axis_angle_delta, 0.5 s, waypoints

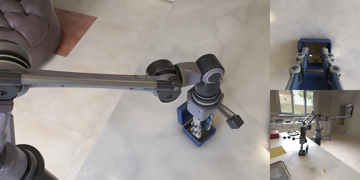R 549 -109 942, 3 -10 -99, -96 -28 0, 25. Camera 309 -343 1567, 15 57 -81, 93 -36 -8

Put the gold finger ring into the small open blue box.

position: 0.0 0.0 -1.2; gripper: 1.3
